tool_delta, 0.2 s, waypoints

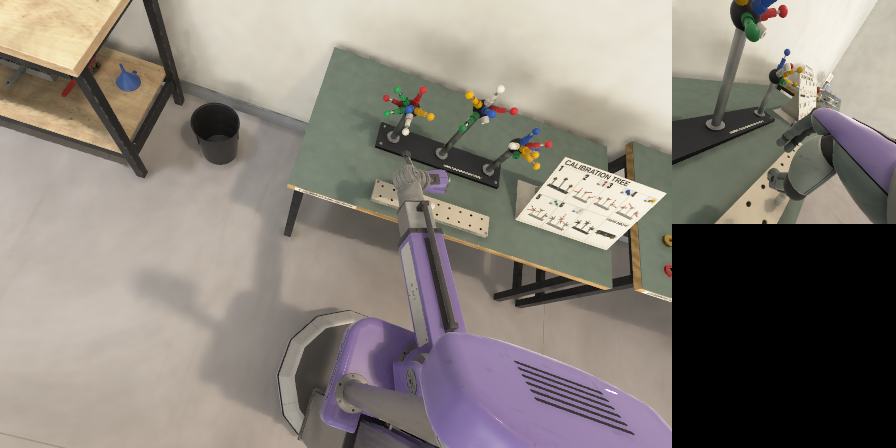R 562 1071 577, 27 92 28, 95 -31 9, 33, tips 15 24 122, 23 72 123, 7 71 123, -8 31 78, -18 32 70. Base. Camera 1960, 19 92 34, 98 -20 0

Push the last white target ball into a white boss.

R481513505513487506501t500499500m500500500r500500499l500500501 B500500500
